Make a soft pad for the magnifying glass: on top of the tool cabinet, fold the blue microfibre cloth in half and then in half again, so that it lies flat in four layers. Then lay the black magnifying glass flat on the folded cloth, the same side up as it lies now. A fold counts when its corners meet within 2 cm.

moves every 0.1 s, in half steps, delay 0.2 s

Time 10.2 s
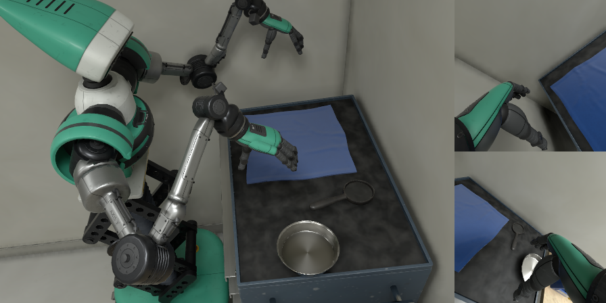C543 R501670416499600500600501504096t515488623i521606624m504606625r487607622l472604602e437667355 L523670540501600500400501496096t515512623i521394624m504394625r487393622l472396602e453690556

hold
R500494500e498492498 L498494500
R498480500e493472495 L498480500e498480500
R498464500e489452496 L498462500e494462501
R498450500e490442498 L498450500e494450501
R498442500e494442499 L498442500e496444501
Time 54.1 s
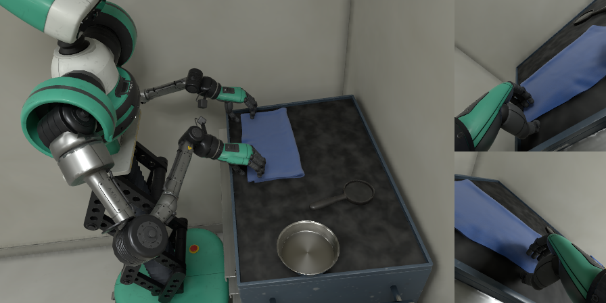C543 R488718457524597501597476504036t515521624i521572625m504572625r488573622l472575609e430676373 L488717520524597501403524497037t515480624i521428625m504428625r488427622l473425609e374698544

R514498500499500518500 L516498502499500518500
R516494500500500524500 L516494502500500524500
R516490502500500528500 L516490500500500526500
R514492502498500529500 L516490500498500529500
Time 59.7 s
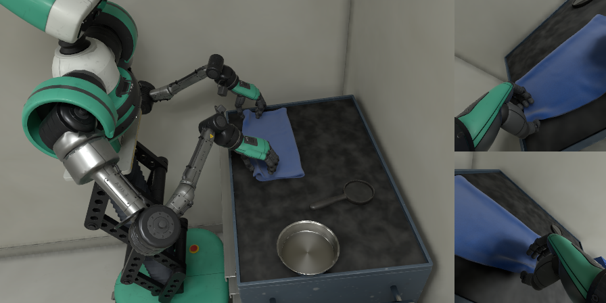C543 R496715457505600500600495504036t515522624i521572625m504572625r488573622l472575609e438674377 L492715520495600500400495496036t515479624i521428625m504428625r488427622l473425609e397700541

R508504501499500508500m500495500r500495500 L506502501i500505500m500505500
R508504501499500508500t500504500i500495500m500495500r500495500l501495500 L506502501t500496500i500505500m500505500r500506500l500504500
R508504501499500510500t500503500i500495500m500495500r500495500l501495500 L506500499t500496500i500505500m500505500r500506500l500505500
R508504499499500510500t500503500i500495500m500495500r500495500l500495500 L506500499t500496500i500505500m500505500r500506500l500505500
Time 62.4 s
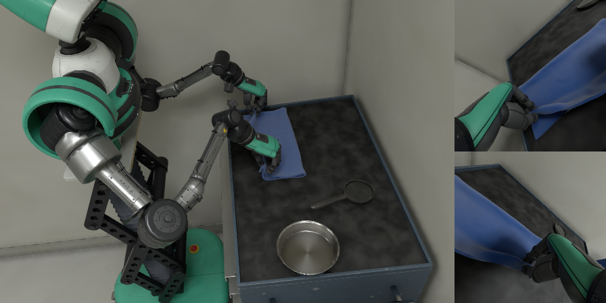C543 R502713458496600500600504505002t515534625i522551626m504550626r488547622l472549609e442672379 L498712520496600500400496496001t515465625i522448626m504449626r488453621l472451610e403699543

R510474501 L510474499
L504492499
hold
R498500500
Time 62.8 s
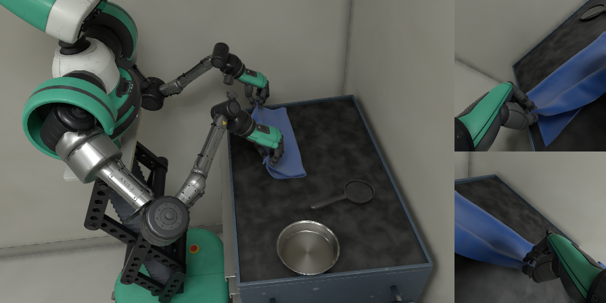C543 R504705458500600500600500504001t516534625i522551626m504551627r488547622l472549609e444670379 L500704520500600500400500496001t515465625i522448626m504449626r488453621l472451610e407699543

hold
hold
hold
hold
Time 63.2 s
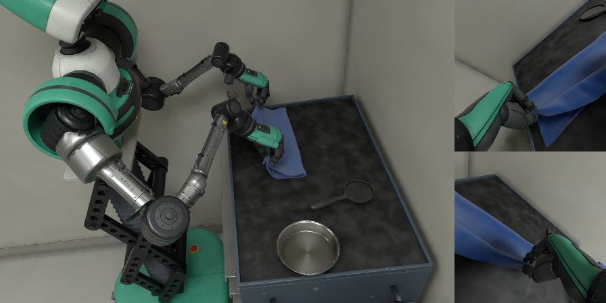C543 R504705458500600500600500504001t516534625i522551626m504550627r488547622l472549609e444670379 L500704520500600500400500496001t515465625i522448626m504449626r488453621l472451610e407699543

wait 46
R498502500t501517495i498491497m500494497r500501500l500501500
R494506499t500510497i499498499m500500498r499506500l500505501
R492506499t500502499i500508501m500508499r500510500l499511501
R492504499t500499499i500511500m501511499r500512500l500511500
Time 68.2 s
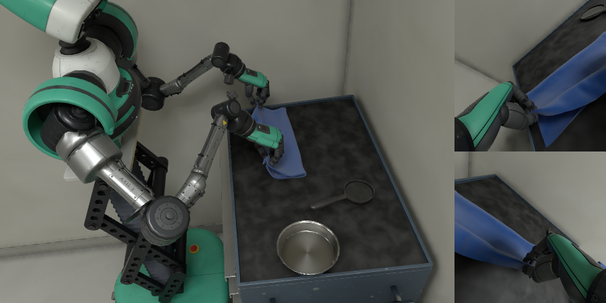C543 R504706458500600500600500505002t515534625i521551626m504551627r488548622l472550609e444670379 L500705520500600500400500496001t515465625i522448626m504449626r488453621l472451610e407699543

Rl500507499
Ri500511499m500504500l501505499
Ri500503499
Ri500499499m500499500
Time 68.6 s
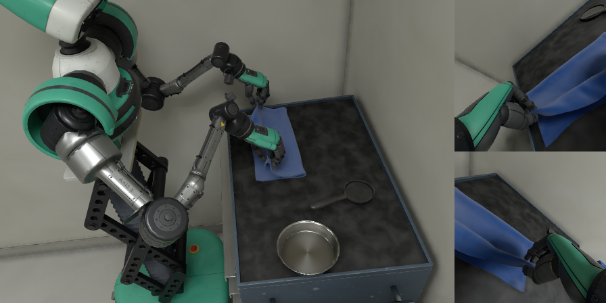C543 R503707458500600500600500505012t515533624i521560626m504561625r487560622l472561609e443671379 L500705520500600500400500496001t515465625i522448626m504449626r488453621l472451610e407699543

hold
Ri500498500
hold
hold
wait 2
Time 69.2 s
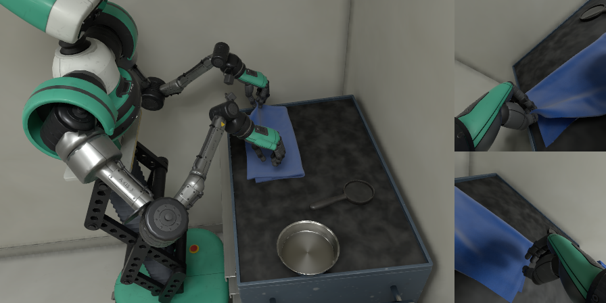C543 R503707458500600500600500505013t515533624i521561625m504561625r487561622l472563609e443671379 L500705520500600500400500496001t515465625i522448626m504449626r488453621l472451610e407699543

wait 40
R476508504501500490500t500498500i500501500m500502500r500502500l500501500
R450516505499500478500t500493500i500507500m500507500r500507500l500507500
R430524506500500470500t500488500i500512500m500511500r500512500l500511500 L498498500
R428524509502500469500m500509500
R446528506501500478500i500505500l500505500
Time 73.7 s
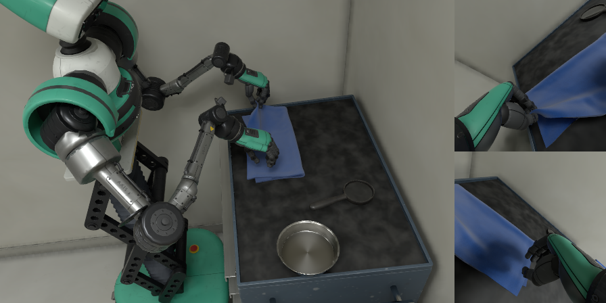C543 R497709458510599500599490504021t515529624i521565625m504565625r487566622l472568609e440672377 L501705520500600500400500496001t515465625i522448626m504449626r488453621l472451610e407699543

R472530504500500488500e481508495
R492532501
R500528500
R504518499
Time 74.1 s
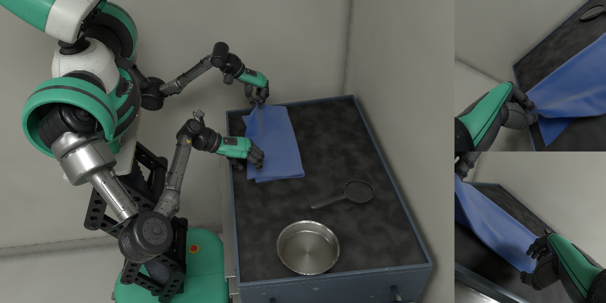C543 R488714460524597501597476504036t515521624i521572625m504572625r487573622l472575609e433676374 L500704520500600500400500496001t515465625i522448626m504449626r488453621l472451610e407699543

R506506501
R510500501
R512500500
R514500500
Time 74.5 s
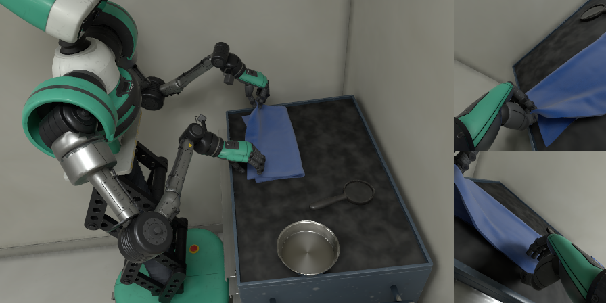C543 R489718460524597501597476504037t515521624i521572625m504572625r487573622l472575609e432677374 L500704520500600500400500496001t515465625i522448626m504449626r488453621l472451610e407698543

R514498500 L500500500
R510494501
R506492501
R506490501501500506500
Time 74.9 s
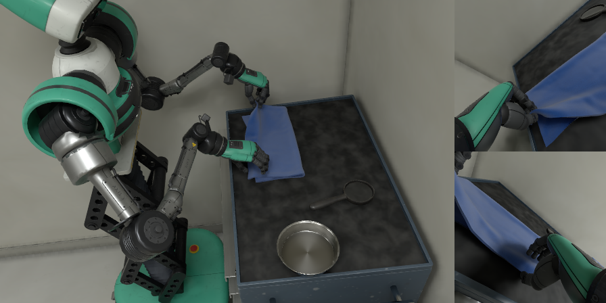C543 R491718460524597501597476504037t515521624i521572625m504572625r487573622l472575609e433676375 L500704520500600500400500496001t515465625i522448626m504449626r488453621l472451610e407698543

R508490501500500512500
R510490501499500518500
R512492500500500524500
R514494500498500531500
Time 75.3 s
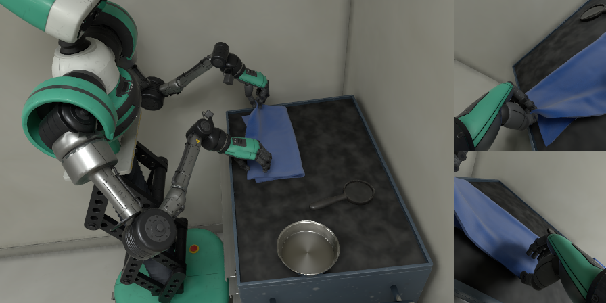C543 R493716460518598501598482504037t515521624i521572625m504572625r487573622l472575609e434676376 L500704520500600500400500496001t515465625i522448626m504449626r488453621l472451610e407698543

R512496500498500531500
R506498501499500520500
R502498500
Re506494499
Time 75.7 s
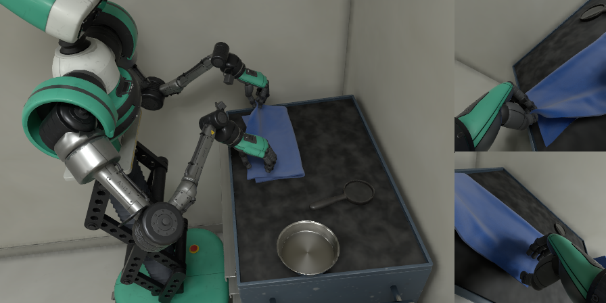C543 R495715460498600500600502504037t515521624i521572625m504572625r487573622l472575609e439674379 L500704520500600500400500496001t515465625i522448626m504449626r488453621l472451610e407698543

hold
hold
hold
hold
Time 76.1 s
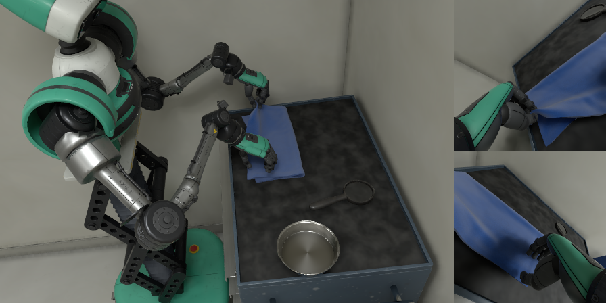C543 R495715460496600499600504504037t515521624i521572625m504572625r487573622l472575609e440673379 L500704520500600500400500496001t515465625i522448626m504449626r488453621l472451610e407699543

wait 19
R496492511501496492500t500497500i500504500m500504500r500503500l500504500 L502494500
R491484524501494482500t500492500i500509500m500509500r500509500l501506500 L506488501
R488480530502492475500t500492500l501506500 L508484501
R487480534502490471500l500505500 L508484503
R485486537502490471500 L508482503
